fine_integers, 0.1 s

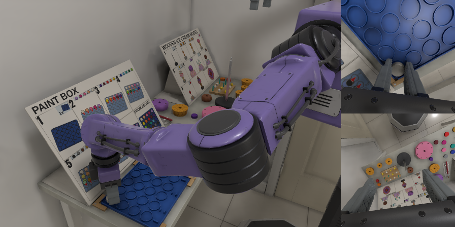R 381 -187 1215, 0 0 -100, 0 100 0, 94. L 374 537 803, 0 0 -100, -86 50 0, 27. Base. Camera -70 778 1335, 60 -63 -50, -73 -69 0
38060,-18697,121543,-28,31406,19,9400,37423,53722,80310,15674,-27221,62,2668,0,0,0

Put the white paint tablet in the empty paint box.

38044,-18706,121533,-23,31403,22,9400,37429,53733,80142,15679,-27221,61,2282,6,-1,-3
